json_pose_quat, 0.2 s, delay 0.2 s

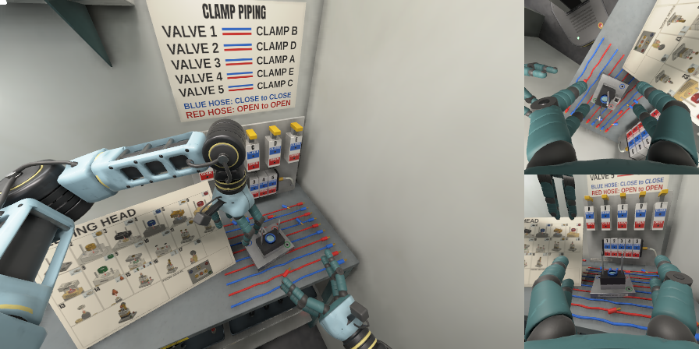R 358 -67 1011, 77 64 7, 64 -77 0, 112, tips 19 -66 131, 19 66 131, -19 66 131, -19 -66 131. L 391 113 1107, 0 0 -100, 42 91 0, 65, tips 19 40 131, 19 -40 131, -19 -40 131, -19 40 131. Base. Camera 139 11 1477, 77 13 -62, 16 -99 0
{"right": {"position": [0.358, -0.067, 1.011], "rotation": [0.251, -0.642, -0.232, -0.686], "gripper": 0.112, "thumb": [0.019, -0.066, 0.131], "index": [0.019, 0.066, 0.131], "middle": [-0.019, 0.066, 0.131], "ring": [-0.019, -0.066, 0.131]}, "left": {"position": [0.391, 0.113, 1.107], "rotation": [0.001, -0.215, -0.977, -0.002], "gripper": 0.065, "thumb": [0.019, 0.040, 0.131], "index": [0.019, -0.040, 0.131], "middle": [-0.019, -0.040, 0.131], "ring": [-0.019, 0.040, 0.131]}, "base": [0.000, 0.000, 0.000]}

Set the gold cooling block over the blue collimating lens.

{"right": {"position": [0.356, -0.065, 1.012]}, "left": {"position": [0.389, 0.114, 1.108], "thumb": [0.019, 0.041, 0.131]}, "base": [-0.031, 0.055, 0.000]}
